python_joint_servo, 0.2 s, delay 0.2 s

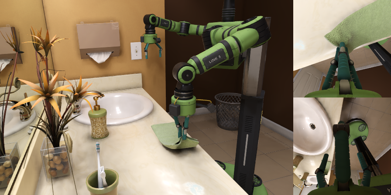R joints 96 3 -78 71 -89 103 -111, 496 42 1054, 0 0 -100, 0 -100 0, 102. L joints 76 135 -104 100 97 -65 9, 61 623 879, 0 -1 -100, 74 -68 1, 7. Torso joints 724. Camera -198 1319 1272, 48 -82 -32, -87 -49 -4
right.servo_j([1.667, 0.047, -1.359, 1.231, -1.550, 1.805, -1.945])
right.gripper.move(0.102)
left.servo_j([1.321, 2.363, -1.816, 1.741, 1.697, -1.131, 0.153])
left.gripper.move(0.007)
torso.move(0.724)

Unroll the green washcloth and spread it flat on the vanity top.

right.servo_j([1.667, 0.047, -1.360, 1.232, -1.550, 1.806, -1.945])
left.servo_j([1.379, 2.300, -1.976, 1.681, 1.655, -1.013, 0.121])
left.gripper.move(0.025)
